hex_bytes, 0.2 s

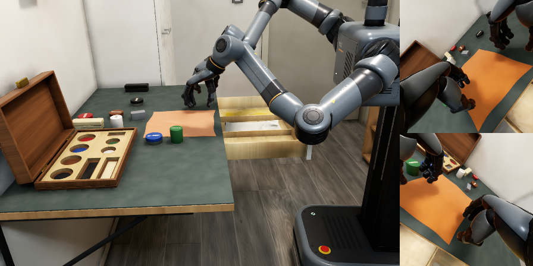R 8 397 1294, 0 100 0, -100 0 -4, 40, tips 17 19 123, 26 75 124, 6 75 124, -15 75 121. L -14 397 1130, 0 100 0, 95 0 -30, 40, tips 17 -18 124, 26 -75 125, 6 -75 124, -15 -75 121. Base. Camera 1296, -2 41 91, 100 4 0

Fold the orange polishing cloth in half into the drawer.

8358E28287E58057C995880080080080080080080080080080080080078575782A8177F27C794D800800800800800800800800800800800800800800800
